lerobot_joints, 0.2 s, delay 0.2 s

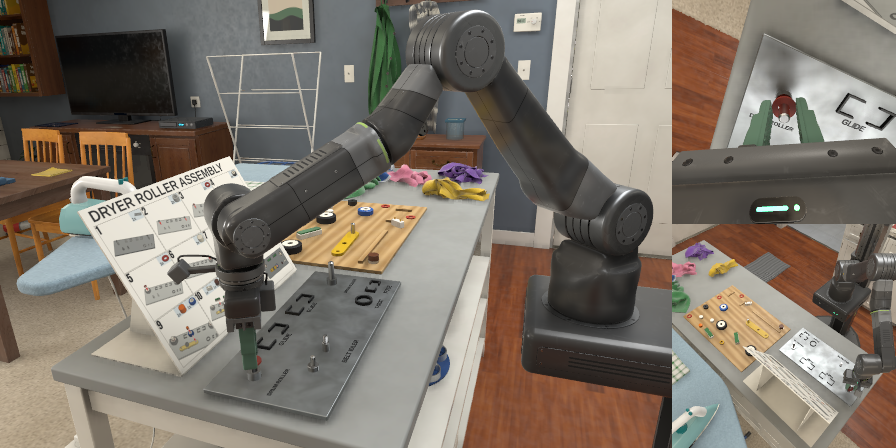R joints -45 56 60 0 65 15, 556 399 52, 0 0 -100, 50 -87 0, 26. Torso joints 430. Base. Camera 178 957 484, 36 -87 -33, -93 -37 -4
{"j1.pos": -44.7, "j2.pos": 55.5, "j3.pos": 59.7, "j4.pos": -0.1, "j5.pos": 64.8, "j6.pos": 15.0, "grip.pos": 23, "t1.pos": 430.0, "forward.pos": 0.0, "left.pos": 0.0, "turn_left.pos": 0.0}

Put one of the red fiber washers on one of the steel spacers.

{"j1.pos": -44.7, "j2.pos": 56.3, "j3.pos": 60.0, "j4.pos": -0.1, "j5.pos": 63.6, "j6.pos": 15.0, "grip.pos": 1, "t1.pos": 430.0, "forward.pos": -0.1, "left.pos": 0.1, "turn_left.pos": 0.0}
